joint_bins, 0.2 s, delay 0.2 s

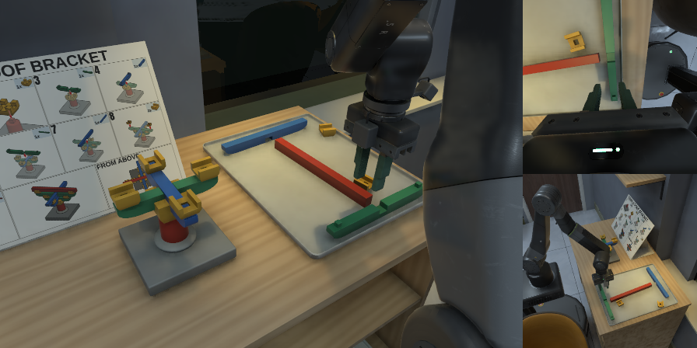R joints 27 32 102 0 46 63, 400 -242 104, 0 1 -100, -100 0 0, 32. Torso joints 405. Base. Camera 49 217 488, 68 -46 -57, -55 -84 2

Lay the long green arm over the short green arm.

129 133 128 128 123 127 74 128 128 128 128
